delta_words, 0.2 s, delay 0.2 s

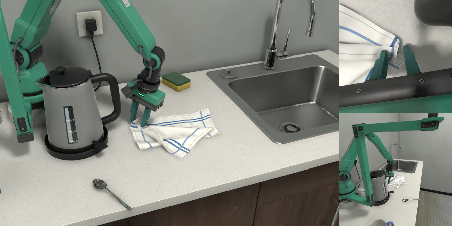R -95 629 949, -25 97 5, -85 -24 46, 30. Camera 653, 0 54 84, 100 0 0

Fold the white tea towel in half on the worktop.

R right 29 up 44 near 13 tipaway 1 ccw 6 tipright 2
